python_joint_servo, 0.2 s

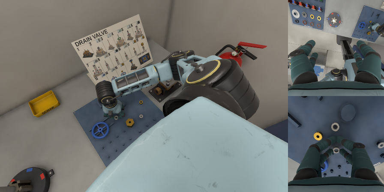R joints 36 48 -69 109 -132 82 19, 388 -195 29, 4 -4 -100, -79 -61 0, 0, tips 19 -6 130, 19 7 130, -19 17 130, -19 -15 130. L joints 157 42 -121 86 -44 112 -50, 394 240 580, 0 0 -100, 0 -100 0, 100, tips 19 58 131, 19 -58 131, -19 -58 131, -19 58 131. Torso joints 841. Base. Head -52 58. Camera 95 -55 669, 32 -42 -85, -79 -61 0
right.servo_j([0.629, 0.845, -1.198, 1.902, -2.307, 1.429, 0.340])
right.gripper.move(0.000)
right.move_thumb(0.019, -0.006, 0.130)
right.move_index(0.019, 0.007, 0.130)
right.move_middle(-0.019, 0.017, 0.130)
right.move_ring(-0.019, -0.015, 0.130)
left.servo_j([2.748, 0.732, -2.111, 1.508, -0.772, 1.955, -0.873])
left.gripper.move(0.100)
left.move_thumb(0.019, 0.058, 0.131)
left.move_index(0.019, -0.058, 0.131)
left.move_middle(-0.019, -0.058, 0.131)
left.move_ring(-0.019, 0.058, 0.131)
torso.move(0.841)
base.move(0.000, 0.000, 0.000)
head.move(-0.910, 1.010)

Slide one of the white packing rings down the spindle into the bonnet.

right.servo_j([0.629, 0.847, -1.197, 1.903, -2.304, 1.430, 0.339])
right.move_thumb(0.019, -0.005, 0.130)
right.move_index(0.019, 0.004, 0.129)
right.move_middle(-0.019, 0.013, 0.129)
right.move_ring(-0.019, -0.012, 0.129)
